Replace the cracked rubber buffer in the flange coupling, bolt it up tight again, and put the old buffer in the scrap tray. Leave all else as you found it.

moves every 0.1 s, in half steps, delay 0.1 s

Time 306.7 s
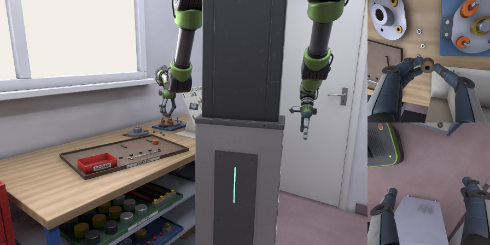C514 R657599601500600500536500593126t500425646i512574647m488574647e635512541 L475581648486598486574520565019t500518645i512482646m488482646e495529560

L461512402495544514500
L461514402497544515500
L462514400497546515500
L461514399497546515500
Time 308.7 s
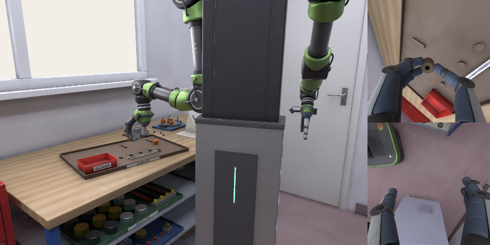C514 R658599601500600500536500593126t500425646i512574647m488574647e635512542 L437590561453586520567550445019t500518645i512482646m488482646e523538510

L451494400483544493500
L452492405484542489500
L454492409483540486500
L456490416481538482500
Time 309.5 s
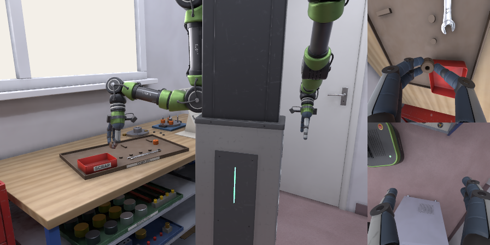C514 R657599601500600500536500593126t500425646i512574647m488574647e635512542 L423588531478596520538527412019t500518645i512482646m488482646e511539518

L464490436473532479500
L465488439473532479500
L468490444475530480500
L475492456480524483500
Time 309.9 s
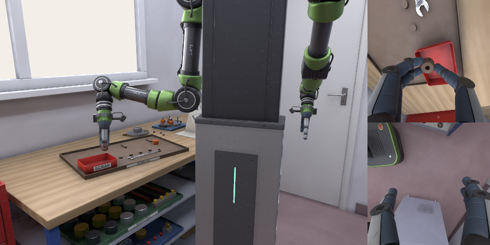C514 R657599601500600500536500593126t500425646i512574647m488574647e635512542 L417586519495600507520508402019t500518645i512482646m488482646e501539520

L483494469485516490500
L491496481491510496500
L497498491
hold
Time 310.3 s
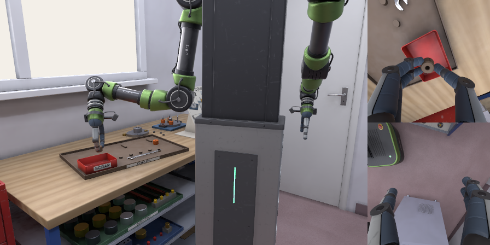C514 R657599601500600500536500593126t500425646i512574647m488574647e635512542 L414586515500600500512500401019t500518645i512482646m488482646e497539520

hold
hold
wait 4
L500502500
hold
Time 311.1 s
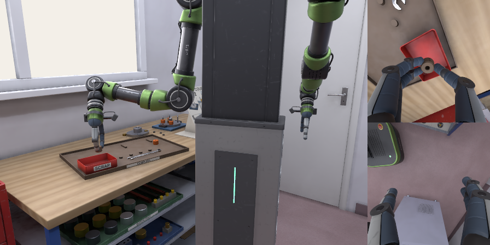C514 R657599601500600500536500593126t500425646i512574647m488574647e635512542 L414586515500600500512500401019t500518645i512482646m488482646e497539520

L500502500
hold
hold
L500506497
L498516499
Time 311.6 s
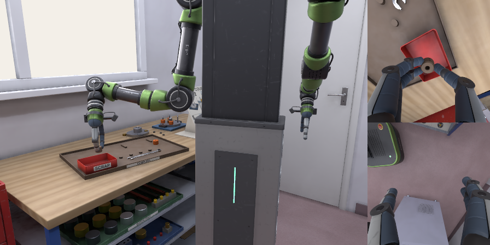C514 R657599601500600500536500593126t500425646i512574647m488574647e635512542 L414586515500600500512500401019t500518645i512482646m488482646e497539521

L497532498
L494544498
L492554497
L492556497
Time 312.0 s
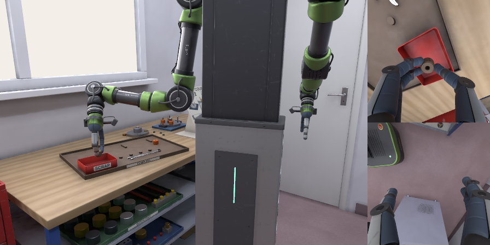C514 R657599601500600500536500593126t500425646i512574647m488574647e635512542 L413593515500600500512500401019t500518645i512482646m488482646e496539521

L494550498
L497538498
L498526499
L501516498t500493498i500505499m500507498
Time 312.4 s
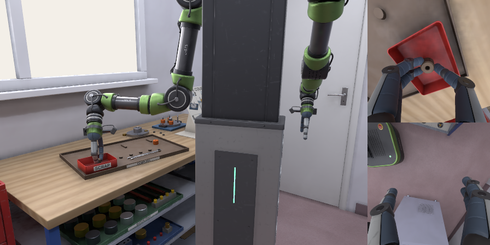C514 R657599601500600500536500593126t500425646i512574647m488574647e635512542 L412601515500600500512500401019t500518645i512482646m488482646e495539521

Lt500498499i500502499m500502499
Lt500501500i500499500m500499500
Lt500502500i500498500m500498500
Lt500503500i500497500m500497500
Lt500504500i500496500m500496500
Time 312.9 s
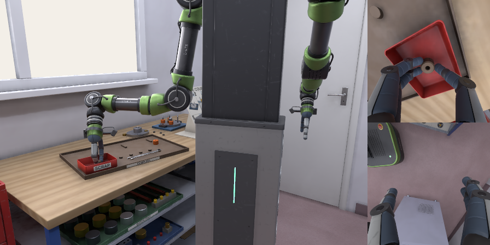C514 R657599601500600500536500593126t500425646i512574647m488574647e635512542 L412602515500600500512500401024t500520645i512480646m488480646e495539521

Lt500507500i500493500m500493500
Lt500506500i500495500m500493500
Lm500493500
hold
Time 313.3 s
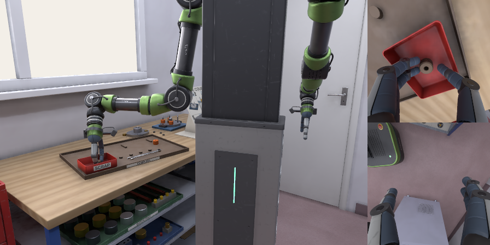C514 R657599601500600500536500593126t500425646i512574647m488574647e635512542 L412602515500600500512500401036t500527645i512474646m488474646e495539521

Lt500501500m500496500
hold
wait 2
L500492497m500500501
L500484497i500499500
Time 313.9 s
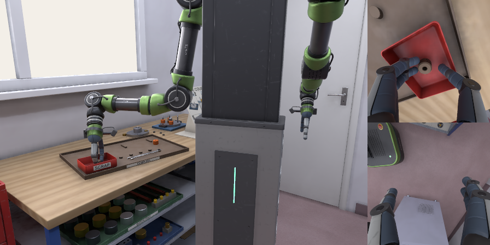C514 R657599601500600500536500593126t500425646i512574647m488574647e635512542 L412601515500600500512500401038t500528645i512474646m488471646e495539521

L500470497
L501458498502498501500t500502500i500497500
L506450502503494502500
L511448508507490505500
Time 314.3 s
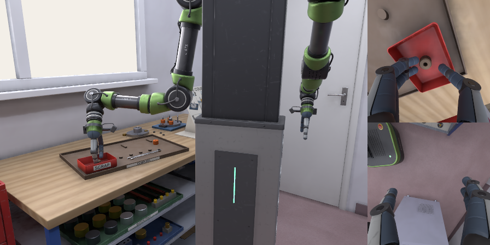C514 R657599601500600500536500593126t500425646i512574647m488574647e635512542 L412595516499600500513501401041t500529645i512471646m488471647e496539521

L519456515510484510500
L526468523514478515500
L533482530517472517500
L536492535521468519500
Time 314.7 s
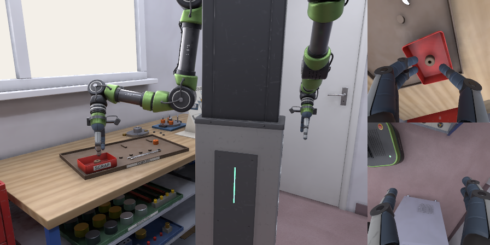C514 R657599601500600500536500593126t500425646i512574647m488574647e635512542 L416589520491599507524509403042t500530645i512471646m488471647e501539520

L539498539520466521500
L540502540520464521500
L541504543520462521500
L541506543519462518500
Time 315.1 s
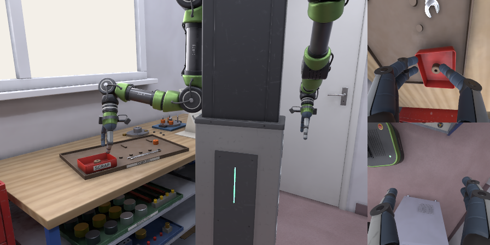C514 R657599601500600500536500593126t500425646i512574647m488574647e635512542 L422589527477596515542523412042t500530645i512471646m488471647e512539518

L541508546520460517500
L540508547520460514500
L543510550519458511500
L542510551516458509500
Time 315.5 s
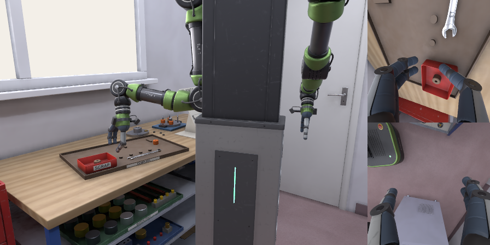C514 R657599601500600500536500593126t500425646i512574647m488574647e635512542 L429591536464592518558537427042t500530645i512471646m488471647e521538515

L542512551517458504500
L541512553516458501500
L543514554517456500500
L542512556516456499500
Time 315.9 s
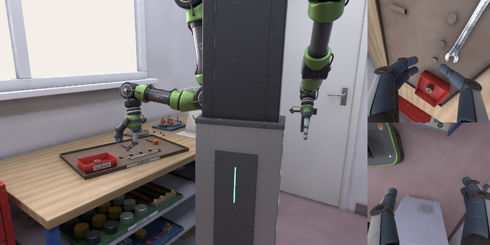C514 R658599601500600500536500593126t500425646i512574647m488574647e635512542 L436593545458589515573544448042t500530645i512471646m488471647e526537512

L540512557513456495500
L539510556513456492500
L538508558511456491500
L538506558510456490500
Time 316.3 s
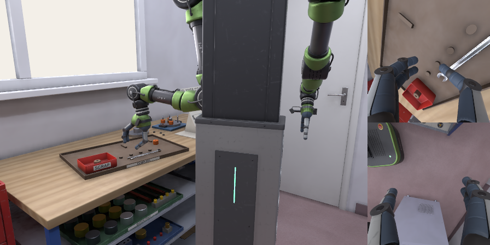C514 R658599601500600500536500593126t500425646i512574647m488574647e635512542 L443595555457590511585544472042t500530645i512471646m488471647e525537509

L536504557506456487500
L536500557505456486500
L532498556504456483500
L532496556504456483500
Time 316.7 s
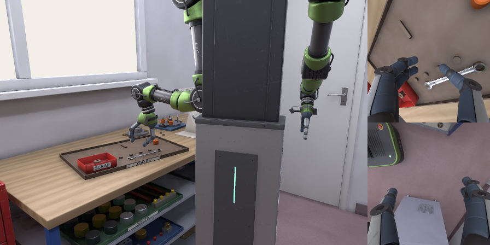C514 R658599601500600500536500593126t500425646i512574647m488574647e635512542 L449595565462592502592538497042t500530645i512471646m488471647e520538509

L531496553504458481500
L531494553504458481500
L531492551505460479500
L529490549506460477500
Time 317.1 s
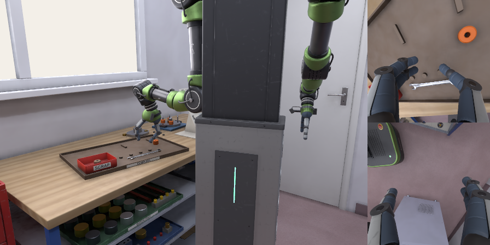C514 R657599601500600500536500593126t500425646i512574647m488574647e635512542 L455595574472596495594528521042t500530645i512471646m488471647e515539512

L527490548506460477500
L526490547509460477500
L527490546509460477500
L525490544510460478500
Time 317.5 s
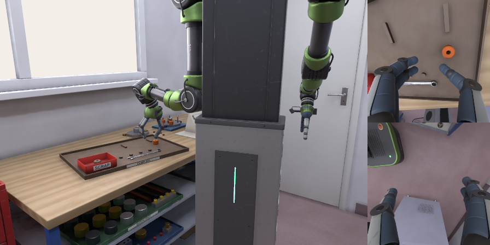C514 R657599601500600500536500593126t500425646i512574647m488574647e635512542 L459593583486599494589515544042t500530645i512471646m488471647e511539516

L524490539511464481500
L520492534511470484500
L514492525509478487500
L510494517507484490500
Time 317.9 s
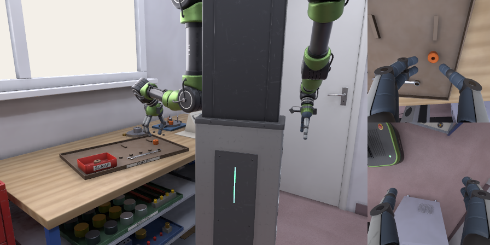C514 R657599601500600500536500593126t500425646i512574647m488574647e635512542 L464592589498600498580503560042t500530645i512471646m488471647e510539517

L504496508
hold
hold
hold
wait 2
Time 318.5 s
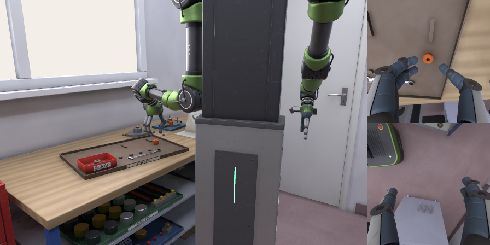C514 R657599601500600500536500593126t500425646i512574647m488574647e635512542 L464592591500600500578500563042t500530645i512471646m488471647e510539517

hold
L501506498
L501516498
L502530497
L501538496
L501540496
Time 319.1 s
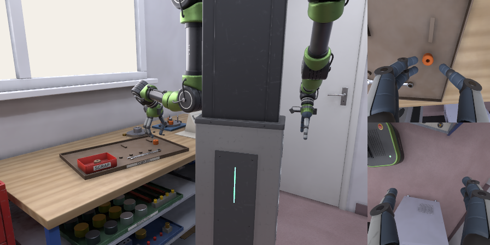C514 R657599601500600500536500593126t500425646i512574647m488574647e635512542 L464596590500600500578500563042t500530645i512471646m488471647e510539517

L500538497
L500528497
L500520497
hold
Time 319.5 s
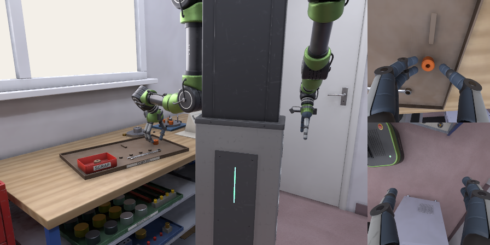C514 R657599601500600500536500593126t500425646i512574647m488574647e635512542 L464601590500600500578500563042t500530645i512471646m488471647e510539517

L501504498
hold
Lt500496500i500504500m500505499
Lm500506499
Lt500495500i500504500
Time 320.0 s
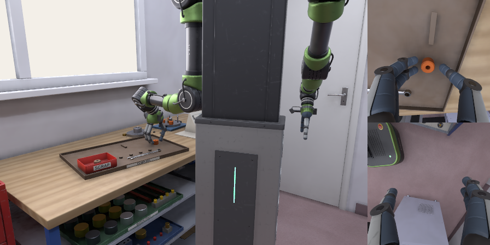C514 R657599601500600500536500593126t500425646i512574647m488574647e635512542 L464602590500600500578500563036t500527645i512473646m488474647e510539517

Lt500495500i500504500m500505500
Lt500496500i500504500m500504500
Lt500496500i500504500m500504500
Lt500496500i500504500m500505500
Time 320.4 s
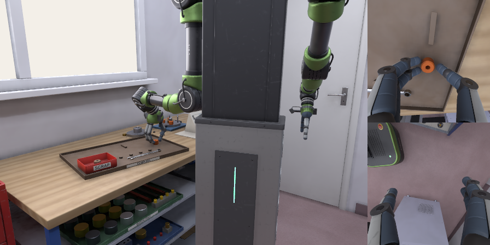C514 R657599601500600500536500593126t500425646i512574647m488574647e635512542 L464602590500600500578500563027t500523645i512477646m488479646e510539517

Lt500496500i500504500
Lt500496500i500504500m500504500
Lt500501500i500504500m500499500
Lt500499500i500499500m500501500
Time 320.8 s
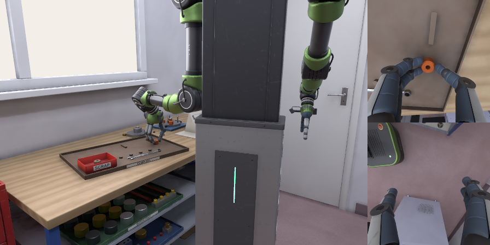C514 R657599601500600500536500593126t500425646i512574647m488574647e635512542 L464602590500600500578500563021t500520646i512481646m488482647e510539517

Lt500495498i500502499m500504498
Lt500490497i500505499m500508498
Lt500490497i500506498
Li500507498m500508498
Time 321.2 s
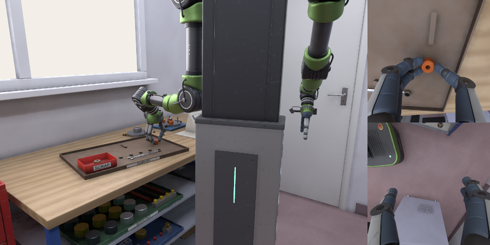C514 R657599601500600500536500593126t500425646i512574647m488574647e635512542 L464602590500600500578500563019t500518645i512481646m488482647e510539517

Li500507498
Lm500509497
Lt500491497i500507498
hold
hold
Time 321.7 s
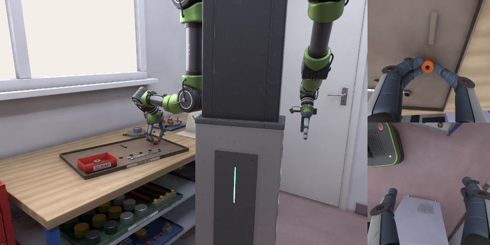C514 R657599601500600500536500593126t500425646i512574647m488574647e635512542 L464602590500600500578500563018t500518645i512482646m488483647e510539517

L500488497i500508497
L501474498
L502454504500498500500
L504442515500496500500
L510440538500492500500
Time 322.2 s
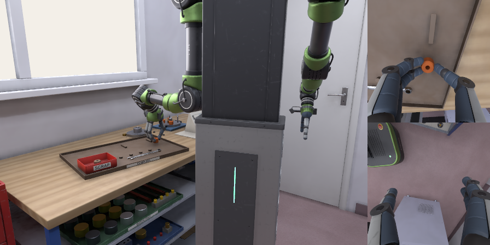C514 R657599601500600500536500593126t500425646i512574647m488574647e635512542 L465597591500600500577500563018t500518645i512482646m488483647e510539517

L517448563500488500500
L526462589500482500500
L530472607501480498500
L534478616501478498500
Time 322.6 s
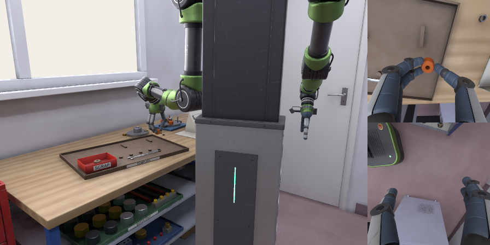C514 R657599601500600500536500593126t500425646i512574647m488574647e635512542 L468589602500600499572501569018t500518645i512482646m488483647e506539522

L534478619503476500500
L534480619502476501500
L534480619502476501500
L534480619503476500500
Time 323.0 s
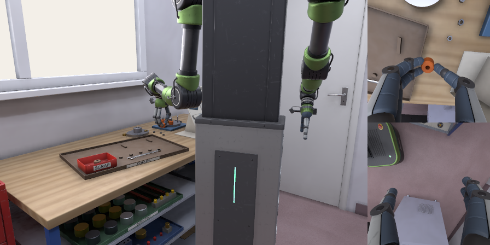C514 R657599601500600500536500593126t500425646i512574647m488574647e635512542 L473586623500600499562501578018t500518645i512482646m488483647e501538534

L534478619503476500500
L534478619503476500500
L534478619502478501500
L534478619502478501500
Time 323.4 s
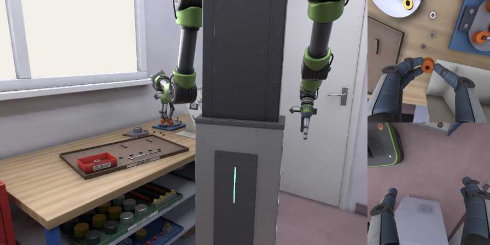C514 R657599601500600500536500593126t500425646i512574647m488574647e635512542 L479583643500600499550500586018t500518645i512482646m488483647e498534549

L535478617502478501500
L535480617503476500500
L535482617503476500500
L534484616503476500500
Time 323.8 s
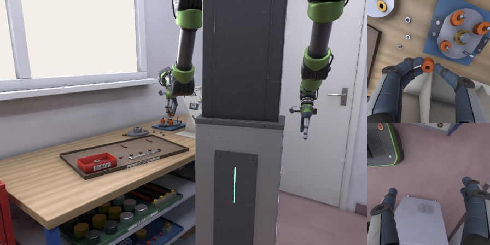C514 R657599601500600500536500593126t500425646i512574647m488574647e635512541 L485580664500600499538500592018t500518645i512482646m488483647e498526565

L531488609502478501500
L527496590502482501500
L519506567502488501500
L511512537
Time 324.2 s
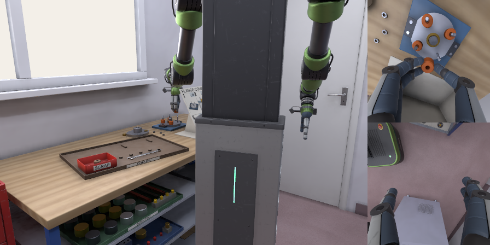C514 R657599601500600500536500593126t500425646i512574647m488574647e635512541 L490579682500600499527501596018t500518645i512482646m488483647e498516581

L504514515503496500500
hold
hold
hold
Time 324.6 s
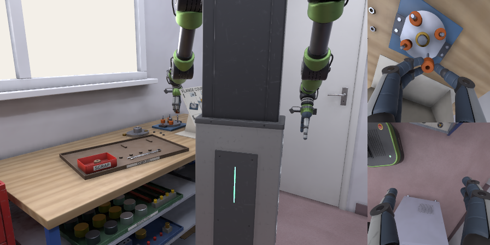C514 R657599601500600500536500593126t500425646i512574647m488574647e635512541 L491581686500600500524500597018t500518645i512482646m488483647e499514583

hold
hold
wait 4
L501496496
hold
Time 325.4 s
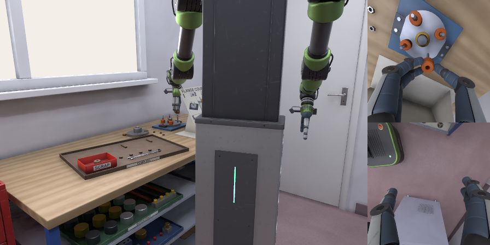C514 R657599601500600500536500593126t500425646i512574647m488574647e635512541 L491581686500600500524500597018t500518645i512482646m488483647e499514583

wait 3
L501500496
L501506496
L501514496
L501520496
L502528497
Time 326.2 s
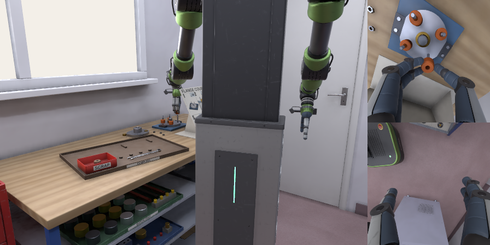C514 R657599601500600500536500593126t500425646i512574647m488574647e635512541 L490583686500600500524500597018t500518645i512482646m488483647e498513583

L501536496
L501542496
L501544496
L502540497
